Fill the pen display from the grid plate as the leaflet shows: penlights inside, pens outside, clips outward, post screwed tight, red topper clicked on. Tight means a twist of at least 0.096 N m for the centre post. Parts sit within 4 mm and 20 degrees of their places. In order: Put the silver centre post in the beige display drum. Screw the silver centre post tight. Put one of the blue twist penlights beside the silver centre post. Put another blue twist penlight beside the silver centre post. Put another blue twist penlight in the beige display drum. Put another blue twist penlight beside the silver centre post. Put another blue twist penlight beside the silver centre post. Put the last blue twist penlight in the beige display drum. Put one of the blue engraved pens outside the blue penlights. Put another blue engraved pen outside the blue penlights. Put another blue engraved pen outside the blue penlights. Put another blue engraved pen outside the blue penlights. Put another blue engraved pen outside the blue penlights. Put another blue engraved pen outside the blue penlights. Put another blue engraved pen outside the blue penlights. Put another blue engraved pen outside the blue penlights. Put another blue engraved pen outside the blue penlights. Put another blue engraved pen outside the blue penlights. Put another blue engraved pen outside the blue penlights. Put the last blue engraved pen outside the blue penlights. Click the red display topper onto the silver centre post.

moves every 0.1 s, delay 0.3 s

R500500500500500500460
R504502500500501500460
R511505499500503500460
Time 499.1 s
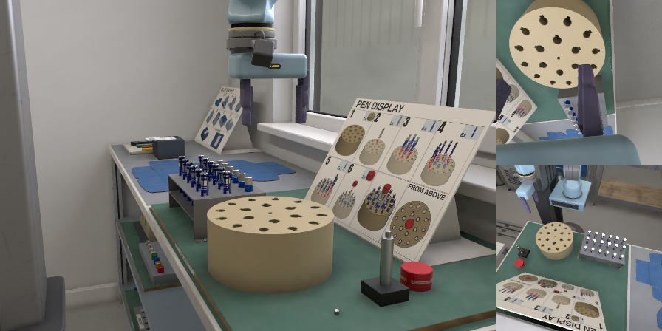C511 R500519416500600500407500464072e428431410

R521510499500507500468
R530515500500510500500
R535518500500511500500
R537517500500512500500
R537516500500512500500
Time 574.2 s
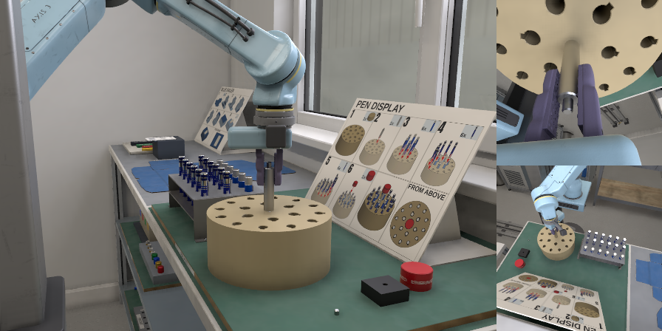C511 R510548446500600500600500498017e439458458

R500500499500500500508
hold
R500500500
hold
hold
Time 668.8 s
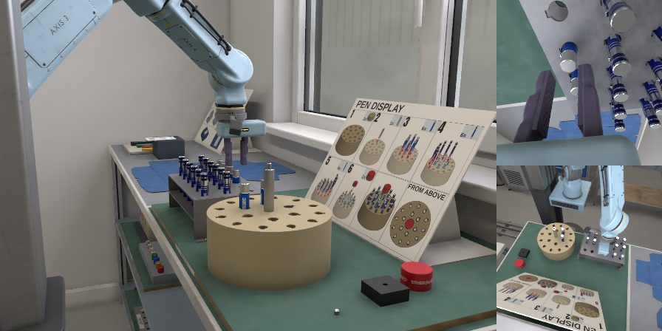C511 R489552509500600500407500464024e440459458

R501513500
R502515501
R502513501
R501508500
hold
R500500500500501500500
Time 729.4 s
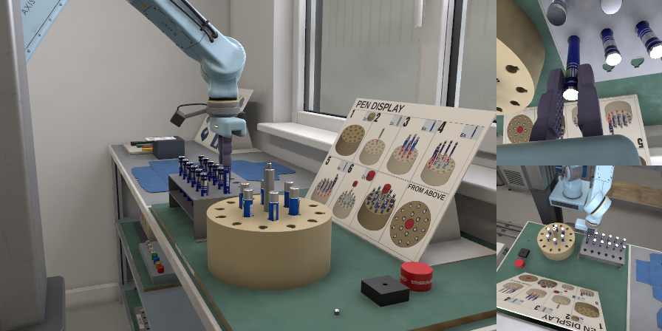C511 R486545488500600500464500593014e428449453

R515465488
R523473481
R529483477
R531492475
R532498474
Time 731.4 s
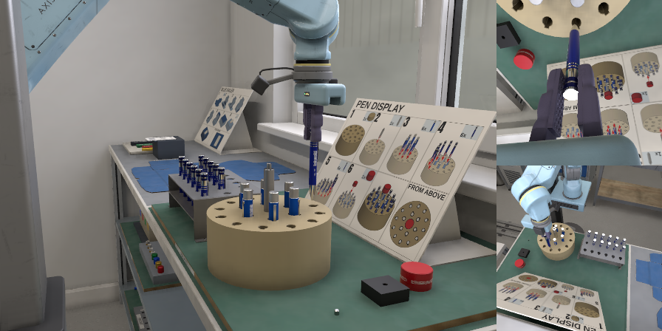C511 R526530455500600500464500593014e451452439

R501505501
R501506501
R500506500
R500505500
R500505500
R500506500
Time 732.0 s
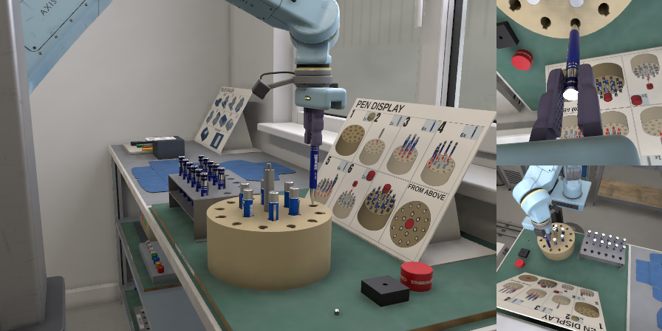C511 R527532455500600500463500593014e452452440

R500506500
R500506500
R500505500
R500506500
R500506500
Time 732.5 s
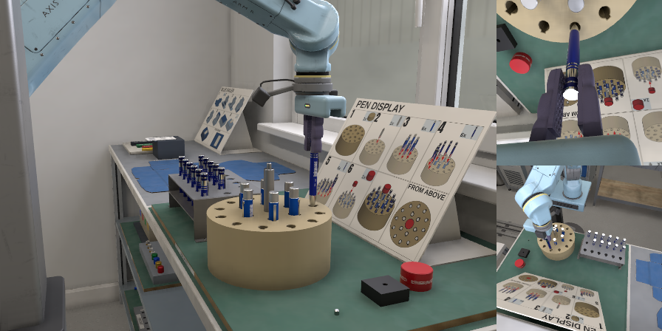C511 R527535455500600500463500593014e452453440

R500506500
R500505500
R500505500
R500505500
R500505500
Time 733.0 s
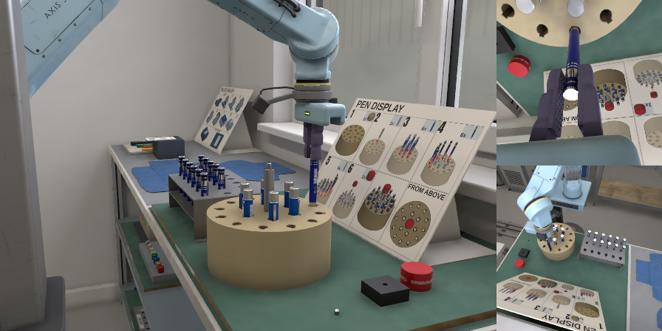C511 R527539455500600500463500593014e453454441

R500505500
R500506500
R500506500
R500506500
R500505500
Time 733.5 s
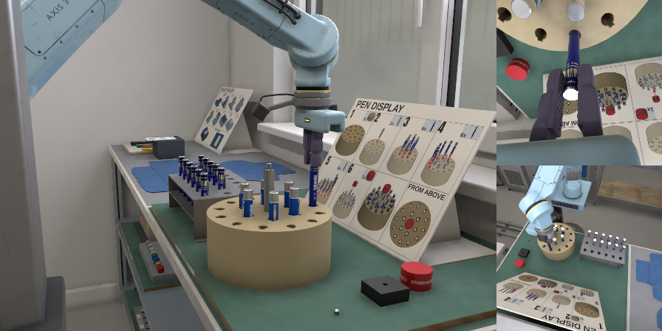C511 R527541455500600500463500593014e454455442

R500505500
R500506500
R500506500
R499505501
R499505501
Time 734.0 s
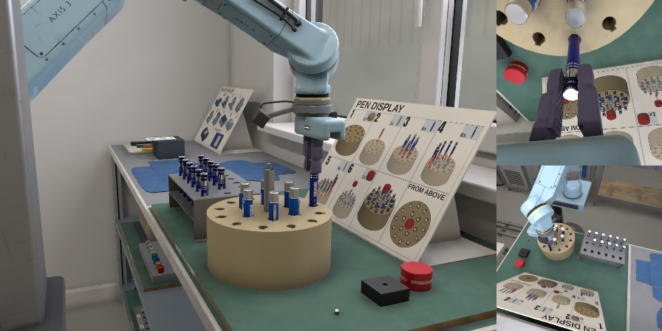C511 R527544455500600500463500593014e455456442

R500505500
R501506500
R501506500
R500505500
R500505500
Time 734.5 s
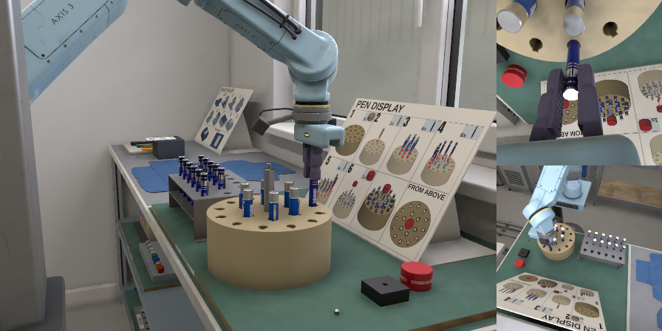C511 R527547455500600500463500593014e456457443

R500506500
R500506500
R500505500
R500505500
R500506500
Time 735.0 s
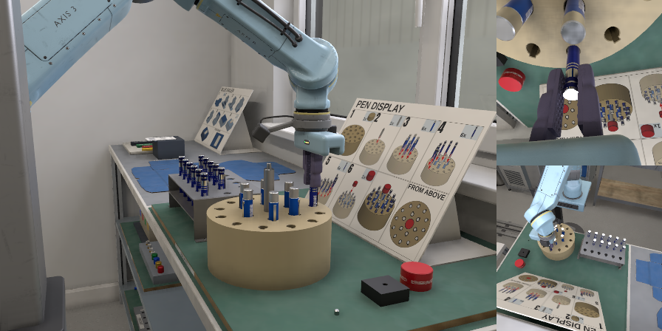C511 R527551455500600500463500593014e457459444

R500504500
R500503500
R500502500
R500503500
R500503500
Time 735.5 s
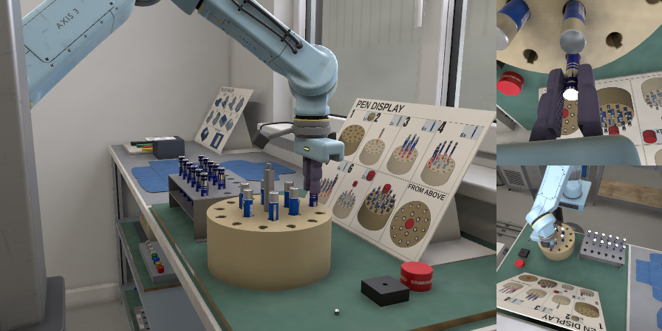C511 R527553455500600500463500593014e458460444

hold
R500502500
R500502500
R500500500
hold
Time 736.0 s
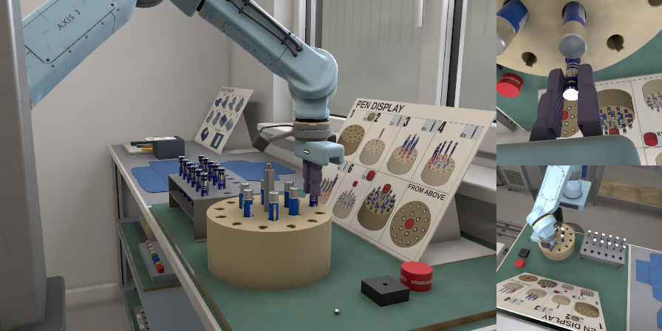C511 R527555455500600500463500593014e458460444

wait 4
R500500500500500500514
R500500500500500500509
hold
hold
hold
R500500501
R500499502
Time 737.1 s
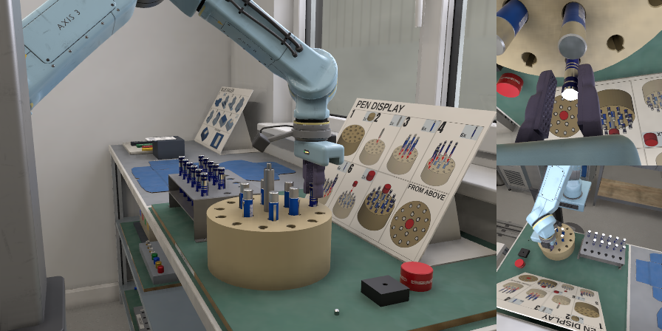C511 R527555455500600500463500593023e458460444

hold
hold
R499493500
R499485501
R496475504
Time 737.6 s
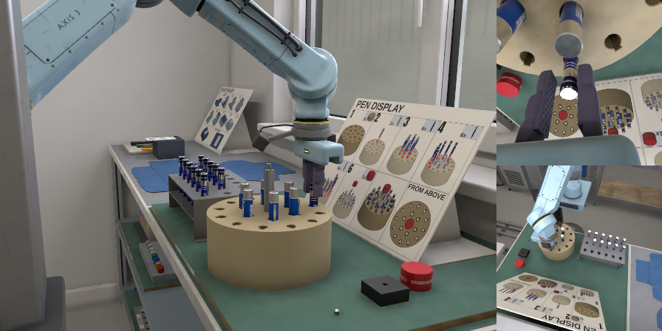C511 R527554456500600500463500593023e458461444

R492470508
R483477516
R476489523
R472496527
R472498527
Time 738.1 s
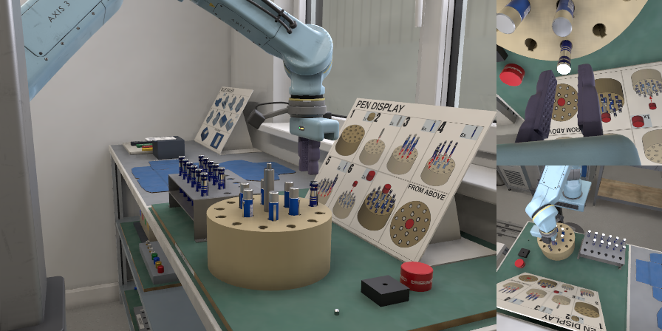C511 R524543458501600500463500593023e454456443

R472498527
R472498527
R473498526
R471499527
R471498527501501500500
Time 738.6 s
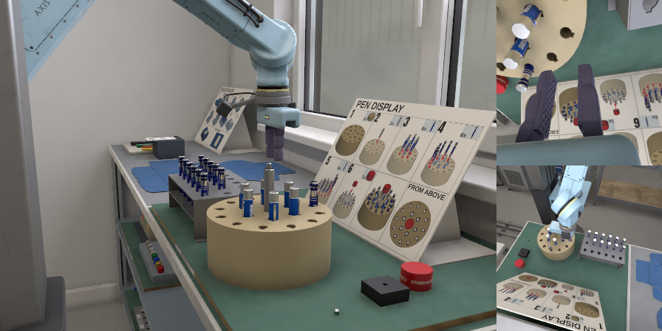C511 R509541473500600500463500593023e442452448

R472498527
R472498527
R473500527
R476509524
R479518521
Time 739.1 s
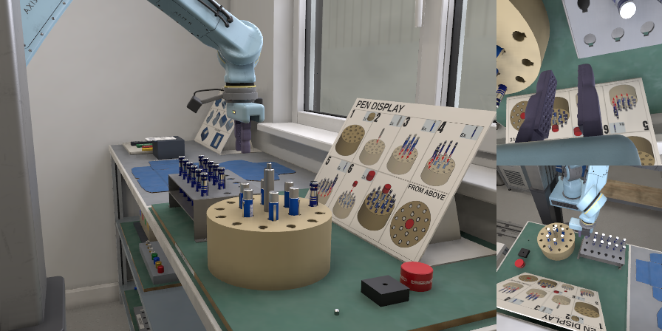C511 R493540488501600501464500593023e432450452

R487520513
R496516504
R500509500
hold
R499500500
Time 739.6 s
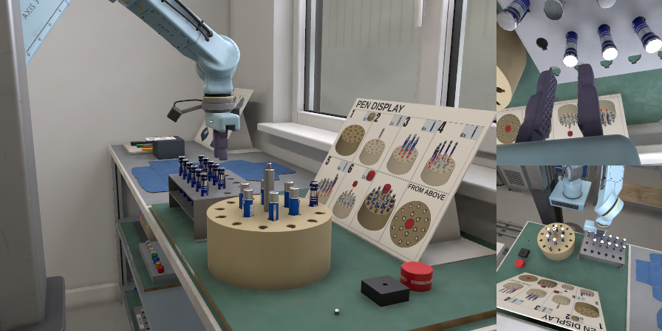C511 R483547498500600500464500593023e426452458

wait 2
R501502500
R501505500
R501509501
R500512500
R500514500499500501500
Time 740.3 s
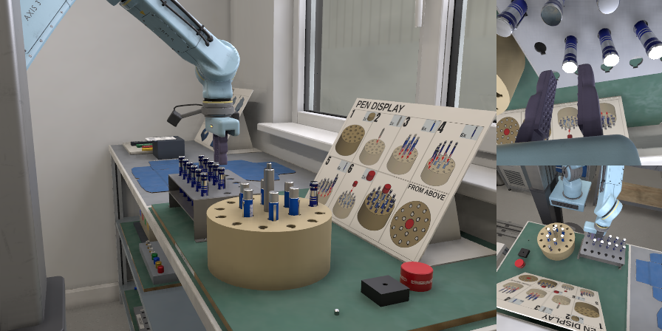C511 R483549498500600501464500593023e426453459

R501513499
R501509499
R501505498
R501502498
R501501499
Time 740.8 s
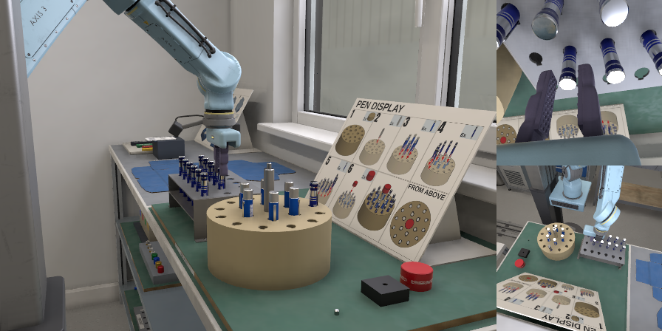C511 R483555498499600500464500593023e428456462

hold
hold
R500500500500500500486
hold
hold
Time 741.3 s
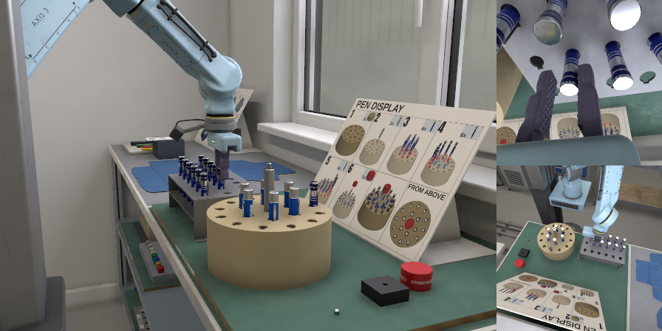C511 R484556497499600500464500593023e429457462

hold
hold
R500500501500500500495
hold
hold
hold
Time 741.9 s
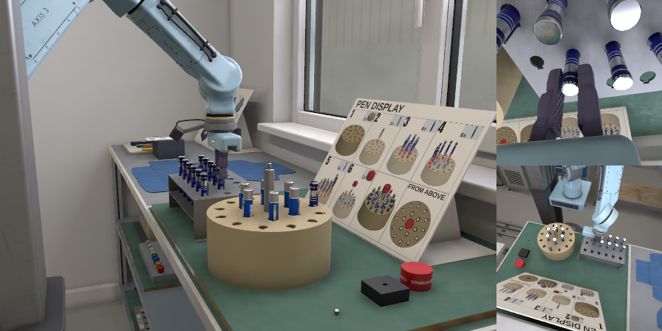C511 R484556497499600500464500593014e429457462

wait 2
R500493500
R499484500
R500471500
R500462500
R500458500
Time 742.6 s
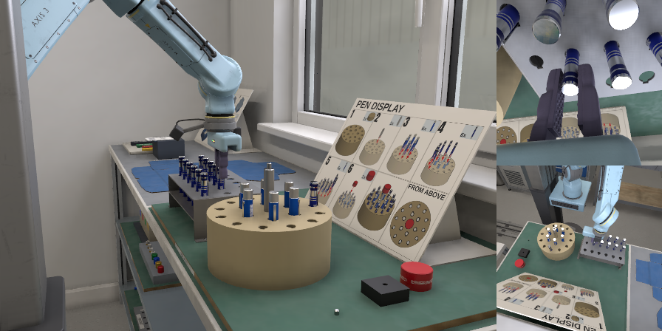C511 R484555498499600499464500593014e429456462

R500457500
R502458498500499500500
R504460495500498500500
R512465489500495500500
R519471482500492500500
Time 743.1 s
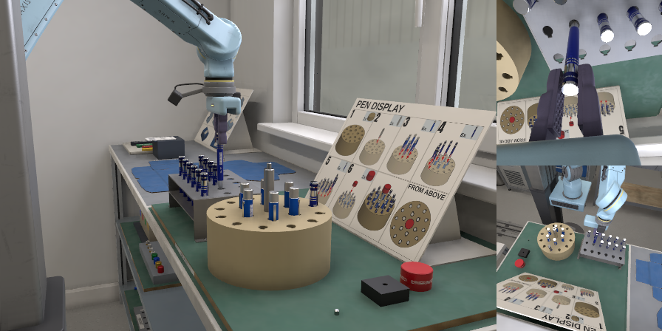C511 R484535498500600500464500593014e425449454

R526482476500490500500
R528492473500488500500
R531498472500487500500
R531499472500487500500
R531500471500487500500
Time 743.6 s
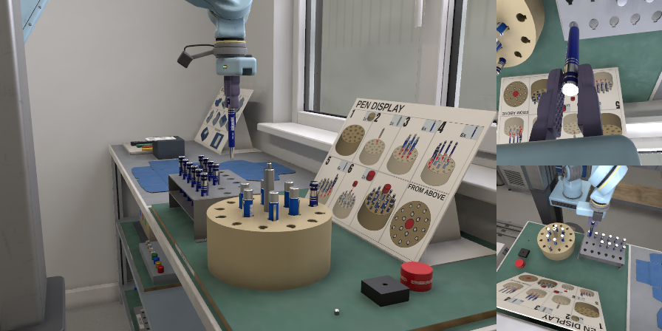C511 R491518490500600500454500589014e427444446

R531501470500487500500
R531501470500487500500
R529504472500488500500
R524517478500490500500
R517528485500493500500
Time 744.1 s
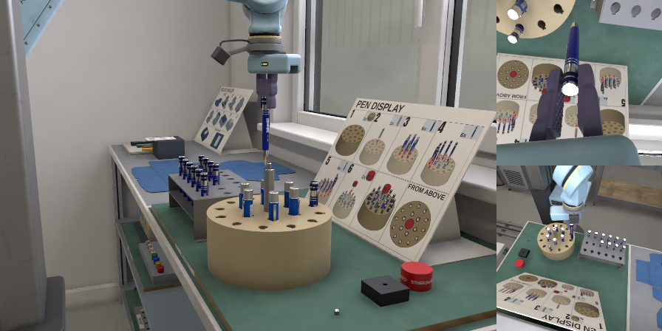C511 R508518474500600500433500574014e438445440

R509528492500496500500
R503519497
R500510500500500499500
hold
hold
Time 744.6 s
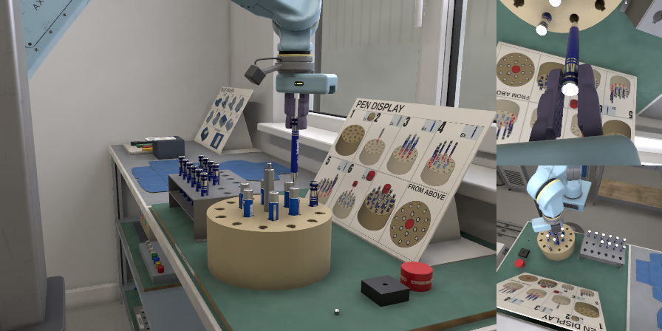C511 R519526464499600500422500563014e447449438

hold
hold
R501502500
R502504501
R502506502
R501506501
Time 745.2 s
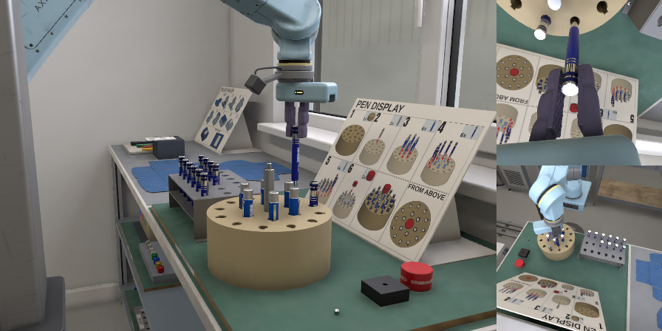C511 R519530464500600500422500562014e448449438

R500505500
R500505499
R500505500
R500506500
R500506500
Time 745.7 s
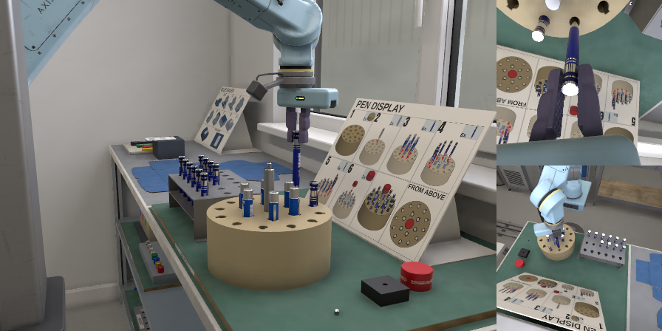C511 R520533464500600500422500562014e449450439

R500505500
R500505500
R500506500
R500506500
R500505500
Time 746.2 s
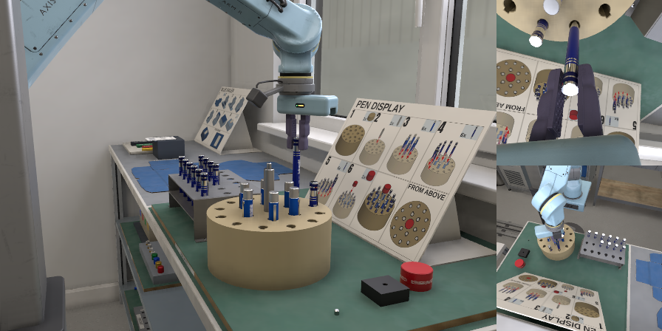C511 R520536464500600500422500562014e450451440

R500505500
R500506500
R500506500
R500505500
R500505500
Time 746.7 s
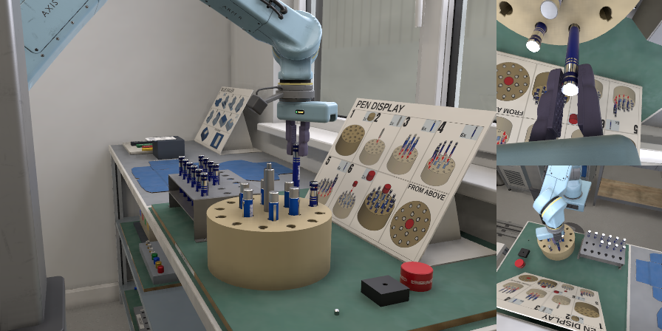C511 R520539464500600500422500562014e451452441

R500505500
R500505500
R500506500
R500506500
R500506501
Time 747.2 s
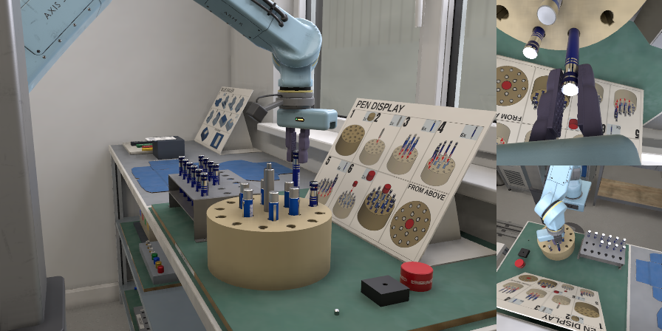C511 R520542464500600500422500562014e451453441

R500506500
R500506500
R500505500
R500505500
R500506500
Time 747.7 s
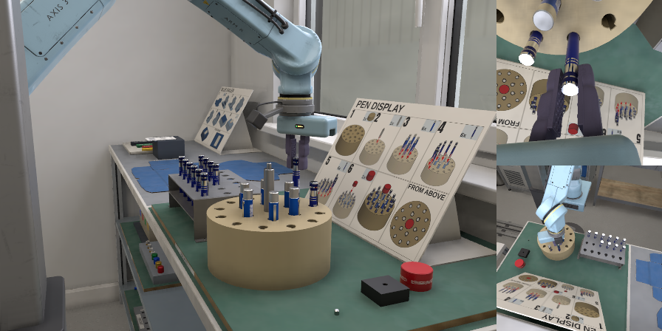C511 R520545464500600500422500562014e452454442

R500506500
R500505500
R500505500
R500506500
R500506500
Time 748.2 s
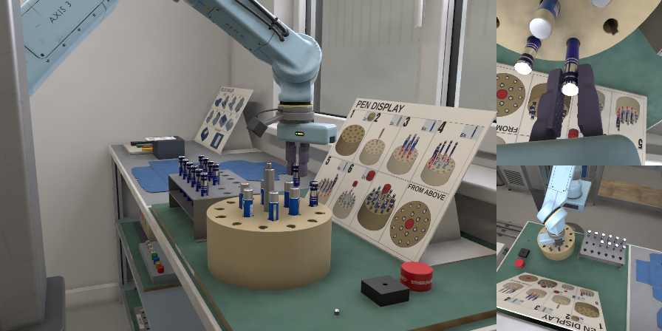C511 R520548464500600500422500562014e453456443

R500505500
R500505500
R500506500
R500506500
R500504500
